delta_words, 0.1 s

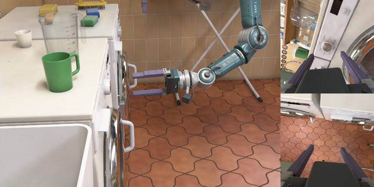R 7 302 1372, 0 100 0, -2 0 100, 80. L -26 473 1000, -100 3 -9, -1 91 42, 80. Camera 1251, -1 45 89, 100 3 0

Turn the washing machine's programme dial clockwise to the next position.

done
